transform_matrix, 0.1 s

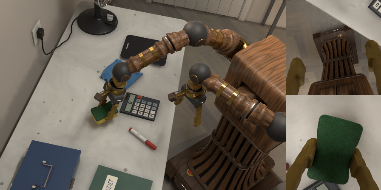R 637 -288 812, 28 -4 -96, -9 -100 1, 51. L 426 -62 920, 0 0 -100, 0 -100 0, 100. Camera 1096 444 1965, -42 -48 -77, -82 56 10
right matrix: 0.956 -0.094 0.279 0.637 -0.086 -0.996 -0.040 -0.288 0.282 0.014 -0.959 0.812; gripper: 0.051
left matrix: 1.000 0.000 -0.001 0.426 0.000 -1.000 0.003 -0.062 -0.001 -0.003 -1.000 0.920; gripper: 0.100

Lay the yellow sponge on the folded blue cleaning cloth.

right matrix: 0.979 0.004 0.203 0.586 0.009 -1.000 -0.022 -0.336 0.203 0.023 -0.979 0.812; gripper: 0.050
left matrix: 1.000 0.000 0.000 0.426 0.000 -1.000 0.002 -0.062 0.000 -0.002 -1.000 0.919
